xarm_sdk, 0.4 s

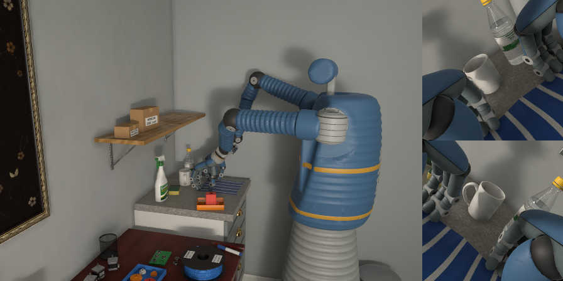R 710 -449 897, 2 0 -100, 99 16 2, 40, tips 27 42 198, 37 107 200, 7 108 200, -22 109 194. L 713 -255 898, 3 -1 -100, -98 21 -3, 40, tips 26 -42 198, 37 -108 200, 7 -108 200, -22 -108 194. Camera 128 1709 1637, 26 -94 -21, -96 -27 0
right.set_servo_cartesian([709.5, -449.4, 897.2, 178.8, 0.0, 98.9])
right.set_gripper_position(221)
right.move_thumb(26.5, 41.7, 198.2)
right.move_index(37.2, 107.3, 199.7)
right.move_middle(7.2, 108.0, 199.7)
right.move_ring(-21.9, 108.8, 193.9)
left.set_servo_cartesian([713.5, -255.3, 897.6, -178.4, 0.0, -102.0])
left.set_gripper_position(223)
left.move_thumb(26.0, -41.7, 198.3)
left.move_index(36.8, -107.6, 200.1)
left.move_middle(7.3, -108.2, 200.0)
left.move_ring(-21.8, -108.5, 193.6)

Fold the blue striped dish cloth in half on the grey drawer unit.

right.set_servo_cartesian([709.3, -449.3, 893.6, 178.7, 0.1, 98.9])
right.set_gripper_position(223)
right.move_thumb(25.9, 41.9, 197.8)
right.move_index(37.1, 107.5, 199.8)
right.move_middle(7.3, 107.3, 199.3)
right.move_ring(-22.0, 109.0, 193.2)
left.set_servo_cartesian([713.3, -254.9, 893.9, -178.4, 0.0, -101.9])
left.move_thumb(27.0, -41.7, 198.3)
left.move_index(36.7, -107.8, 200.2)
left.move_middle(7.4, -108.4, 200.0)
